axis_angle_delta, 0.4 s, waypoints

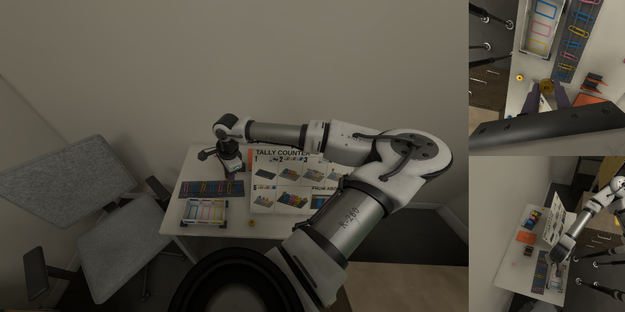R 622 30 211, 0 0 -100, 87 49 0, 26. Base. Camera 251 2 693, 71 2 -71, 2 -100 0

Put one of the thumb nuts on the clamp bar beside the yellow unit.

position: 0.0 0.0 0.0; rotation: 0.13 -0.26 -0.96 0.1; gripper: 0.0
base: 4.6 0.0 0.0
